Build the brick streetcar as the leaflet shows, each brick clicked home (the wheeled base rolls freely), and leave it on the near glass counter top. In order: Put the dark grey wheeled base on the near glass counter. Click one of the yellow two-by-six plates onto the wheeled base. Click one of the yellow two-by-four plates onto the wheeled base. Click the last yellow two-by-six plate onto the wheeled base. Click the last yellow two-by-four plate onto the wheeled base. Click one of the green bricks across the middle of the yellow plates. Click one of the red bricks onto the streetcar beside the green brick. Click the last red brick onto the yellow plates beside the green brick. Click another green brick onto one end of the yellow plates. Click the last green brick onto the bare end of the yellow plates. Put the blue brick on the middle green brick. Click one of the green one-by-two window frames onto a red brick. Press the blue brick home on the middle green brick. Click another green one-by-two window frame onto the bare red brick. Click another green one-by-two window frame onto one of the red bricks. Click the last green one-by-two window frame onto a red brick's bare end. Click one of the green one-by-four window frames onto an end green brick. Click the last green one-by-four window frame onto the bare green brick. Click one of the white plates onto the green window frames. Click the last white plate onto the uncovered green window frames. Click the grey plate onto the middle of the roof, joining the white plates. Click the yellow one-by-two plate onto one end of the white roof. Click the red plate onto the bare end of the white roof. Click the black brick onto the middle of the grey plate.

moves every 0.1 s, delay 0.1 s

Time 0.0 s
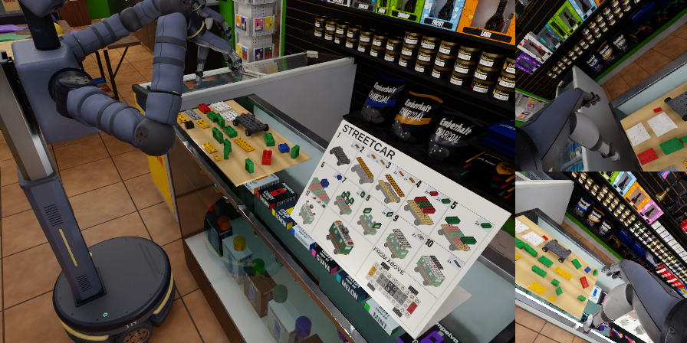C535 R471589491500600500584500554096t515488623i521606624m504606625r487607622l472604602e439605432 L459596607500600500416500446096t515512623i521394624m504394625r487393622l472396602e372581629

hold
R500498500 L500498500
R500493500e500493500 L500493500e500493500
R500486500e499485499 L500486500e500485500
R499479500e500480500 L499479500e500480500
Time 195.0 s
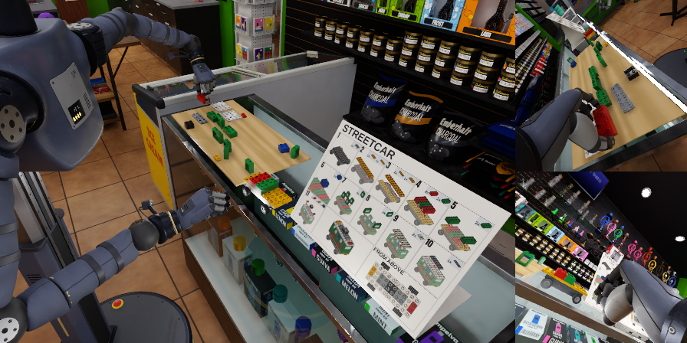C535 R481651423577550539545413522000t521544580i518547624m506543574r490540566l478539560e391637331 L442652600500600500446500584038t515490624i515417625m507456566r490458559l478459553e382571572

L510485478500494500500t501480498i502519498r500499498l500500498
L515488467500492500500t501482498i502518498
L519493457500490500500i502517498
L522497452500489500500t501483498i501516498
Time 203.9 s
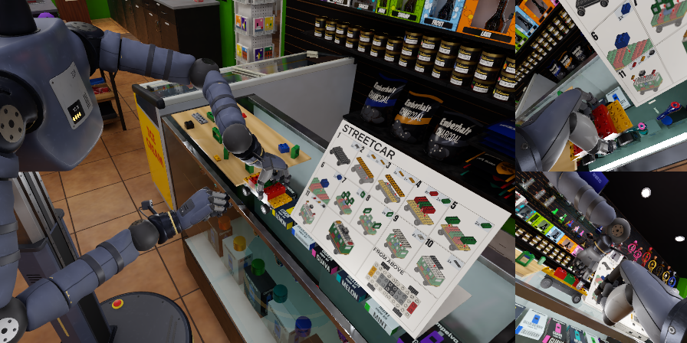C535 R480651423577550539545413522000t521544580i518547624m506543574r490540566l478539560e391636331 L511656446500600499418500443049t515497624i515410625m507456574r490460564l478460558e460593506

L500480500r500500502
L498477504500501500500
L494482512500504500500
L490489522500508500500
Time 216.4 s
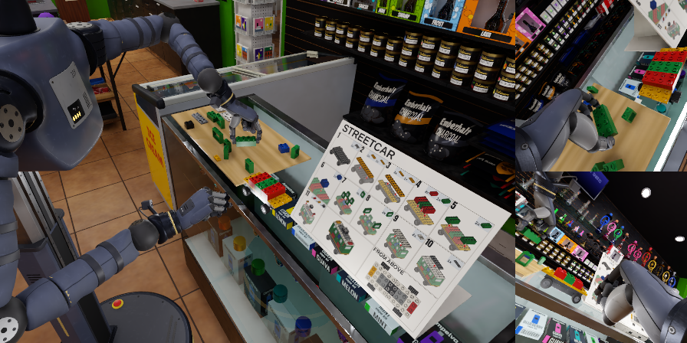C535 R480651423577550539545413522000t521544580i518547624m506543574r490540566l478539560e391636331 L491645495499600499400499490039t515490625i515417626m506455562r490457556l478458551e423573562

L507499469500482500500e539507470
L507499467500481500500e540507465
L507500465500481500500
L507503463500482500500
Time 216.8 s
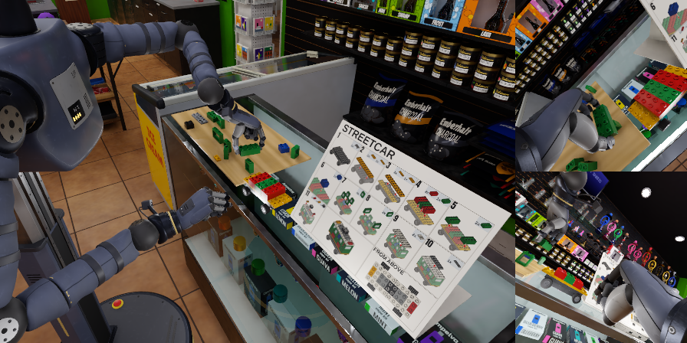C535 R480651423577550539545413522000t521544580i518547624m506543574r490540566l478539560e391637331 L494644482500600498407500464039t515490625i515417626m506455562r490457556l478458551e440576549

L506509466500484501500
L506515473500486500500
L504519483500490500500
L501519492e506509486
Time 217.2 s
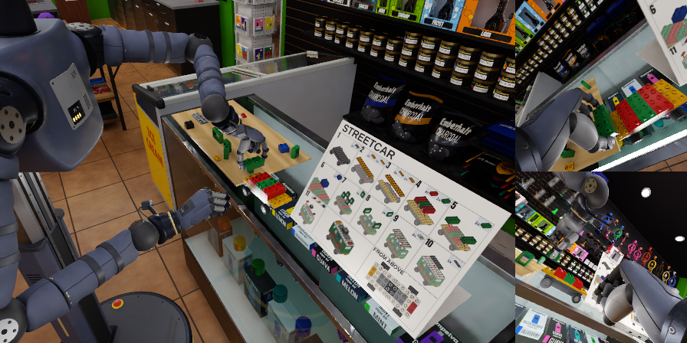C535 R481651423577550539545413522000t521544580i518547624m506543574r490540566l478539560e391637331 L496649469500600498418499443039t515490625i515417626m506455562r490457556l478458551e452582533

L500513498
L499506500
hold
hold
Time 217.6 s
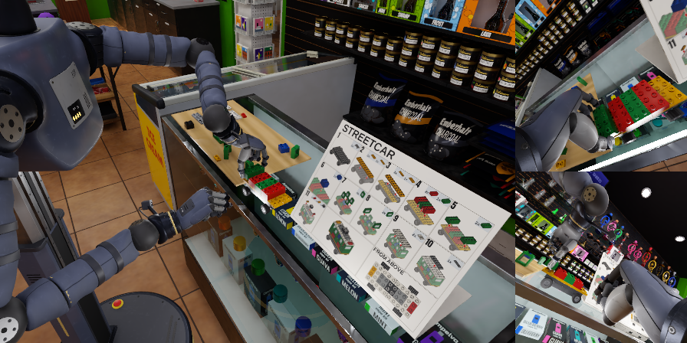C535 R480651423577550539545413522000t521544580i518547624m506543574r490540566l478539560e391636331 L496654468500600498419499442039t515490625i515417626m506455562r490457556l478458551e454585529

hold
hold
hold
L501500501
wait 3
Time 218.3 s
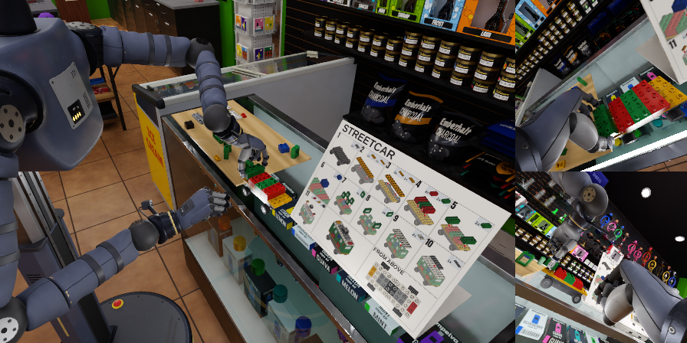C535 R480651423577550539545413522000t521544580i518547624m506543574r490540566l478539560e391636331 L497654468500600498419499442039t515490625i515417626m506455562r490457556l478458551e454585529

L501501498501501500500
L501502497
L501502497
L501502498
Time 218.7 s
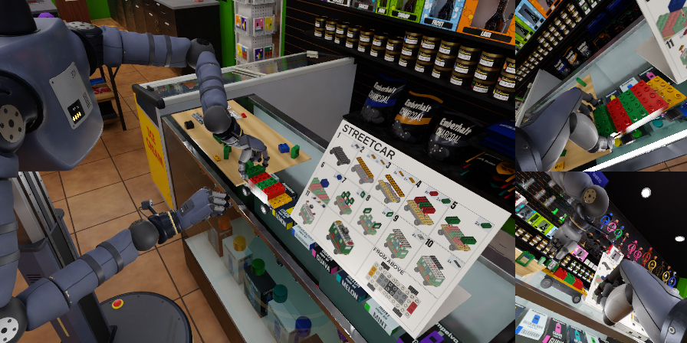C535 R480651423577550539545413522000t521544580i518547624m506543574r490540566l478539560e391636331 L497654467500600499418499443039t515490625i515417626m506455562r490457556l478458551e454585528

L501502498
L500503499
L500503500
L500502500
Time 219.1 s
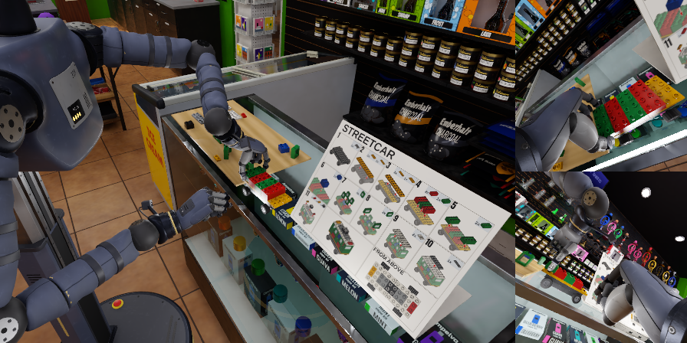C535 R480651423577550539545413522000t521544580i518547624m506543574r490540566l478539560e391636331 L497655466500600499418499443039t515490625i515417626m506455562r490457556l478458551e454586527

hold
hold
R512498510 Lt500483498i502516498m500500501
R525496520 Lt501471495i503528495m500500502r500500501
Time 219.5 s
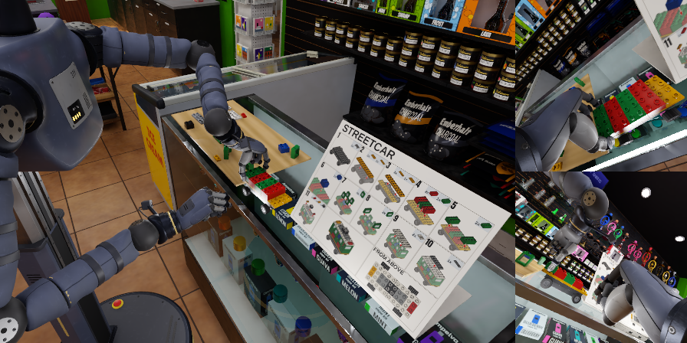C535 R481651424577550539545413522000t521544580i518547624m506543574r490540566l478539560e391636331 L497656466500600499418500443039t515490624i515417625m506455563r490457556l478458551e454586527

R535495527 Lt502462491i504538491m500500501
R538496530499500500500 Li504538490
R537497528 Lt503461490i504539490m500500499r499500499
R533499524
